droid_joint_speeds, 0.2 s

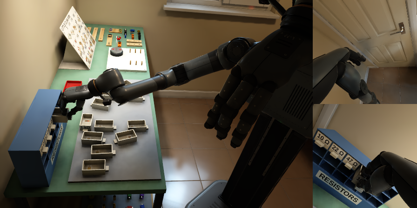R joints 15 47 -6 88 7 -54 50, 659 -534 188, 31 -20 -93, 79 -49 37, 0, tips 16 39 123, 24 54 125, 6 53 125, -14 43 56. L joints 106 52 -58 90 80 -98 61, 604 60 581, 0 0 -100, -100 0 0, 96, tips 17 13 122, 29 -106 123, 6 -107 125, -18 -107 121. Torso joints 701. Camera 923 182 812, -57 -55 -61, -75 65 11

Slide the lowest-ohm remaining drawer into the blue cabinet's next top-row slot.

[-0.23, -0.26, 0.11, 0.08, -1.00, 0.39, 0.54, 1.00, 0.000, -0.018, 0.001, 0.000, 0.011, 0.000, 0.000, 0.011, 0.001, 0.000, 0.000, 0.000, 0.00, 0.00, 0.00, -0.01, 0.00, 0.00, -0.01, 0.00, 0.000, 0.000, 0.000, 0.000, 0.000, 0.000, 0.000, 0.000, 0.000, 0.000, 0.000, 0.000, 0.000]
